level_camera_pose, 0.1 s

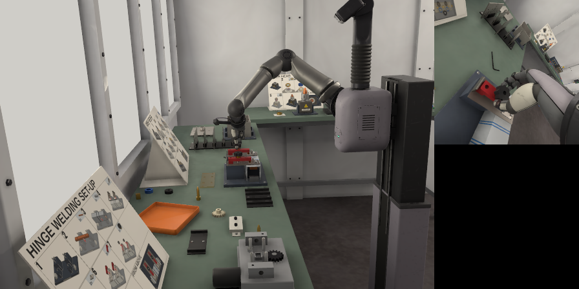R 65 438 1655, 0 100 0, 17 0 99, 29, tips 12 18 104, 19 61 105, 4 59 105, -8 37 47. Base. Camera 1403, -1 25 97, 100 5 0
R516610664500600500517500599029t500500500i500500500m500500500r500500500 B500500500

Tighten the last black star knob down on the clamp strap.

R516610664500600500483500599036t500494500i500505500m500505500r500500502
